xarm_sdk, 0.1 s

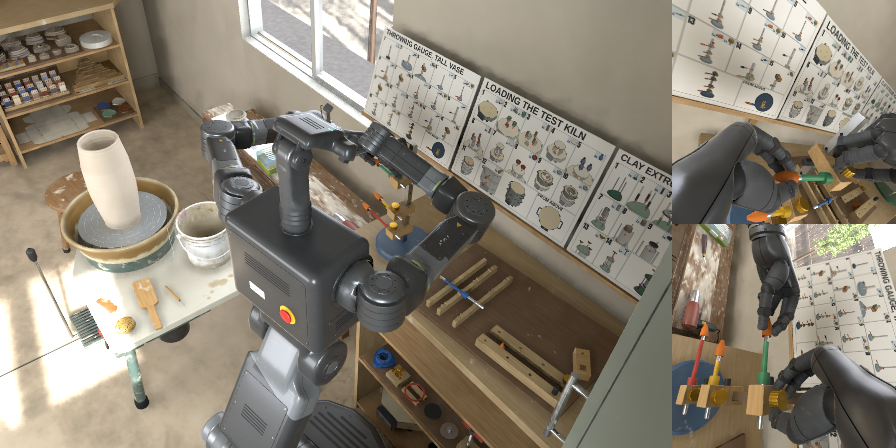R 473 109 313, 32 -33 -89, 72 69 0, 18, tips 15 31 124, 24 65 126, 6 63 125, -10 43 56, -22 41 51. L 502 219 283, -24 -91 -34, -97 26 0, 8, tips 15 -35 125, 23 -58 125, 6 -59 126, -10 -43 56, -22 -42 51. Base. Camera -604 -685 1315, 53 51 -67, 69 -72 0
right.set_servo_cartesian([472.9, 108.8, 313.0, 179.9, 27.1, 133.7])
right.set_gripper_position(161)
right.move_thumb(15.1, 30.7, 123.9)
right.move_index(23.9, 64.7, 125.6)
right.move_middle(6.0, 63.0, 124.8)
right.move_ring(-10.3, 42.6, 56.1)
right.move_little(-21.8, 41.5, 50.8)
left.set_servo_cartesian([501.6, 218.7, 283.4, -179.8, -70.0, -105.1])
left.set_gripper_position(72)
left.move_thumb(14.7, -35.4, 124.7)
left.move_index(23.2, -58.0, 125.3)
left.move_middle(5.7, -59.1, 125.9)
left.move_ring(-10.1, -42.8, 56.0)
left.move_little(-21.9, -41.9, 51.0)
base.move(0.0, 0.0, 0.0)

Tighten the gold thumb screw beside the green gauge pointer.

right.set_servo_cartesian([472.8, 108.3, 313.0, 180.1, 27.1, 133.6])
right.set_gripper_position(31)
right.move_thumb(15.8, 39.4, 121.6)
right.move_index(23.0, 59.3, 124.3)
right.move_middle(5.8, 59.4, 123.8)
right.move_ring(-10.7, 42.9, 55.7)
right.move_little(-21.4, 41.4, 50.8)
left.set_servo_cartesian([501.7, 218.4, 283.5, -179.8, -69.9, -105.1])
left.set_gripper_position(0)
left.move_thumb(14.0, -44.5, 121.9)
left.move_index(22.4, -54.8, 124.3)
left.move_middle(5.7, -53.0, 122.9)
left.move_ring(-10.2, -43.0, 56.4)
left.move_little(-21.5, -42.0, 51.0)
base.move(0.0, 0.1, 0.0)
